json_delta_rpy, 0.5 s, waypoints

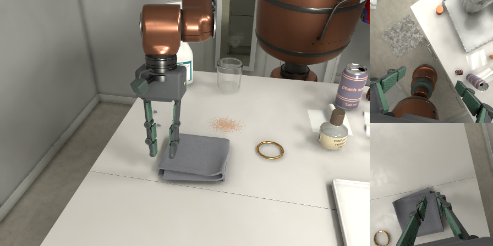R 423 -896 74, 15 -13 -98, -68 -74 -1, 30. L 511 -2 272, 0 0 -100, 0 -100 0, 138. Camera 970 -1164 571, -70 42 -58, 52 85 -2

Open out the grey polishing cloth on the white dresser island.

{"right": {"position": {"x": -1.3, "y": -4.7, "z": -17.1}, "rotation": {"roll": -0.9, "pitch": -0.1, "yaw": -0.5}}, "left": {"position": {"x": -0.6, "y": 0.9, "z": -0.1}, "rotation": {"roll": -0.1, "pitch": 0.0, "yaw": 0.0}}}
